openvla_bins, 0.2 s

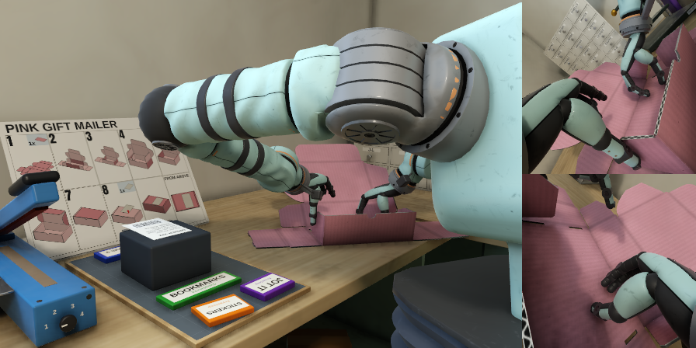R 262 123 1049, -16 98 8, -69 -17 71, 26, tips 12 20 104, 17 58 105, 4 58 105. L 143 76 1002, 28 80 53, -53 59 -61, 61, tips 12 11 103, 13 -89 104, 5 -37 62. Base. Camera 1118, 1 -98 -17

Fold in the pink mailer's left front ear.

128 128 128 128 128 128 80 128 128 128 128 128 128 128 128 128 136 127 128 128 136 129 186 128 128 128 128 128 128 128 128 128 128 128 128
